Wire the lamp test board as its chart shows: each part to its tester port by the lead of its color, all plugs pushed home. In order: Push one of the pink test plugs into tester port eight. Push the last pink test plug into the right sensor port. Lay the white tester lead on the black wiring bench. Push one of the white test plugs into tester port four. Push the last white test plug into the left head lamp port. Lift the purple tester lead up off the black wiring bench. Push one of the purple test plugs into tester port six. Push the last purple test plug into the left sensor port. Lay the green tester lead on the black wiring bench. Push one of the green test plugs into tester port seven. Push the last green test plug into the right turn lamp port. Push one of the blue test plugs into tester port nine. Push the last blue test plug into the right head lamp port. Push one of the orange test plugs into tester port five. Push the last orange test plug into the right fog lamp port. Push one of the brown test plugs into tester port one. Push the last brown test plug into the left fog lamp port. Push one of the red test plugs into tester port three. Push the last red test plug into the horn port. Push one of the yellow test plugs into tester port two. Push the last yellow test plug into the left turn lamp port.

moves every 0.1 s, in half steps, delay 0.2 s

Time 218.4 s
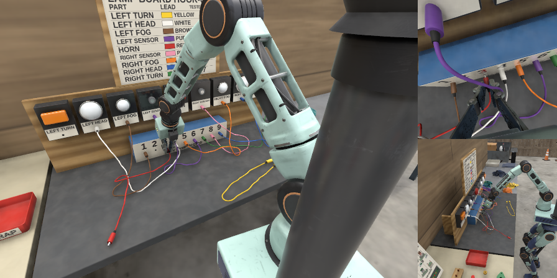C531 R453623439480590538589500545012e508500362

R490502523
R489500526
hold
hold
R497498514505500502500
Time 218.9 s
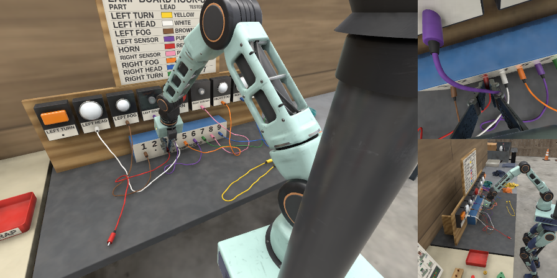C531 R452623441481591536589500545012e508502365

R499498509
R500498506
hold
hold
R499494509491502495500
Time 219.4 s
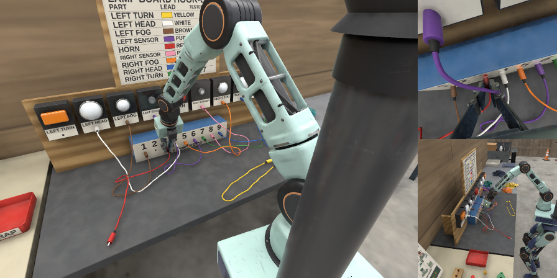C531 R452623441481591537589500545012e508501365

R498492512481502490500
R495492515486502493500
R496496517497500499500
hold
hold
